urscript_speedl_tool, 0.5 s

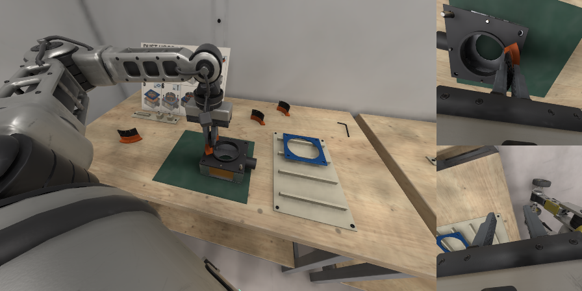R 402 225 28, 0 100 0, -27 0 -96, 48. L -23 300 323, 0 100 0, -97 0 25, 9. Base. Head 35 45. Camera 402, 0 71 71, 100 0 0

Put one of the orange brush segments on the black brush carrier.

speedl(in_tool([0.000, 0.000, 0.000, 0.00, 0.00, 0.00]), a=5) # right
rq_move(144) # right
speedl(in_tool([0.000, 0.001, 0.024, 0.00, 0.00, -0.01]), a=5) # left
rq_move(255) # left
set_base([0.000, 0.000, 0.000])
set_head([0.00, 0.00])
